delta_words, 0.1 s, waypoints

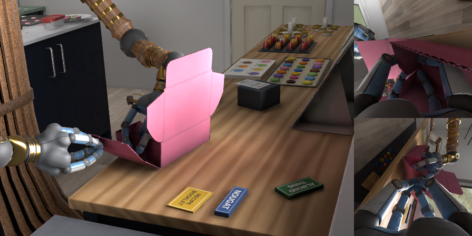R -247 531 1259, 70 29 65, 63 -68 -38, 0, tips 0 -8 179, 11 0 179, 1 9 180, -10 1 180. L -138 579 1348, -40 74 -54, -26 48 84, 38, tips 0 31 177, 27 0 179, 2 -26 178, -34 -4 179. Base. Camera 1411, -2 34 94, 100 5 0

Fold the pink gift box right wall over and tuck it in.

R right 20 away 10 tipnear 1 ccw 2 tipleft 1t500533475i456500462m499454459r547500459 L left 2 down 6 tipnear 1 cw 1 tipleft 1 open 4t500505503i487509495m498501499r497504501 B500500500
